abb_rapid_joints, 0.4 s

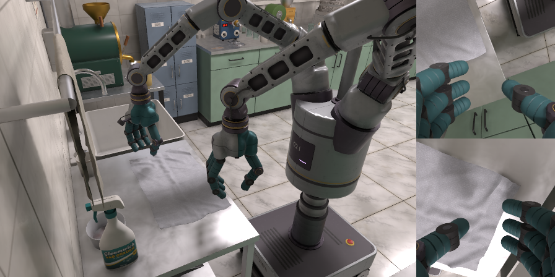R joints -13 58 -37 77 14 49 50, 802 -317 948, 0 -1 -100, 39 -92 1, 58, tips 0 -44 232, 37 40 235, 0 42 234, -37 41 235. L joints 20 40 33 113 -56 52 29, 607 147 1002, -1 1 -100, -92 38 1, 56, tips 0 43 231, 37 -41 235, 0 -41 234, -37 -41 235. Torso joints 177. Camera 1035 856 1695, -36 -78 -52, -91 42 0
T_ROB_R: MoveAbsJ [-12.8,57.7,-37.5,76.8,13.8,48.9,49.5], vmax, fine, tool0;
T_ROB_R: g_MoveTo 57.8;
T_ROB_R: Set_thumb [0.0,-43.8,231.9];
T_ROB_R: Set_index [36.8,40.1,234.5];
T_ROB_R: Set_middle [0.0,42.3,234.4];
T_ROB_R: Set_ring [-36.8,41.4,234.8];
T_ROB_L: MoveAbsJ [19.9,39.7,32.9,113.4,-56.1,51.7,28.7], vmax, fine, tool0;
T_ROB_L: g_MoveTo 55.5;
T_ROB_L: Set_thumb [0.0,43.2,231.5];
T_ROB_L: Set_index [36.8,-41.1,234.5];
T_ROB_L: Set_middle [0.0,-40.7,234.5];
T_ROB_L: Set_ring [-36.8,-40.9,234.7];
Set_torso [177.1];

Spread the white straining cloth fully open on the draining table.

T_ROB_R: MoveAbsJ [-12.1,55.2,-34.8,79.7,10.3,47.6,35.4], vmax, fine, tool0;
T_ROB_R: g_MoveTo 55.8;
T_ROB_R: Set_thumb [0.0,-42.6,231.5];
T_ROB_R: Set_index [36.9,40.9,234.5];
T_ROB_R: Set_middle [0.0,41.0,234.4];
T_ROB_R: Set_ring [-36.9,40.5,234.4];
T_ROB_L: MoveAbsJ [16.7,43.1,31.1,108.5,-55.8,52.1,33.7], vmax, fine, tool0;
T_ROB_L: Set_thumb [0.0,43.3,231.4];
T_ROB_L: Set_index [36.9,-41.1,234.5];
T_ROB_L: Set_middle [0.0,-40.7,234.4];
T_ROB_L: Set_ring [-36.9,-41.1,234.7];
